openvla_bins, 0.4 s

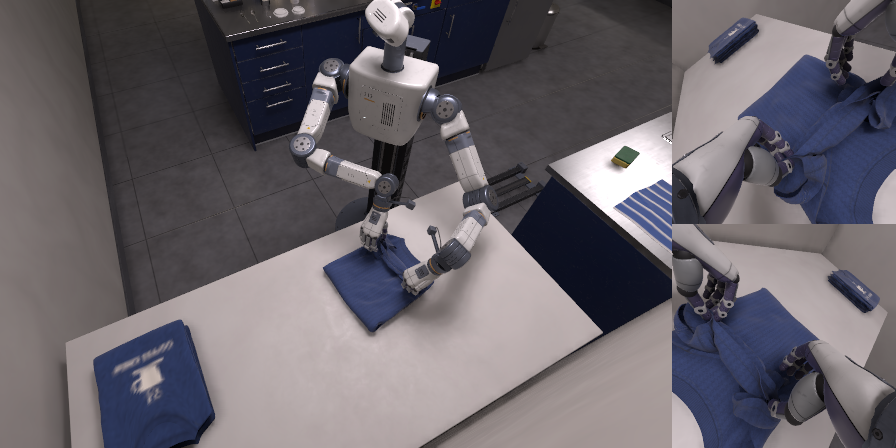R 157 66 1310, 20 60 78, -60 70 -39, 46, tips 14 17 124, 21 77 125, 4 78 125, -13 78 122, -28 80 109. L 260 193 1233, 9 43 90, 94 -34 7, 0, tips 16 -41 123, 22 -56 126, 4 -56 125, -12 -50 122, -27 -52 110. Base. Camera 1183, 0 -59 -81

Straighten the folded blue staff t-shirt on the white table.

131 126 128 122 126 135 151 128 125 128 128 131 128 128 132 128 128 132 128 128 132 128 128 128 128 128 128 128 0 128 128 128 128 128 128 128 128 128 128 128 128 128 128 128 128 128 128
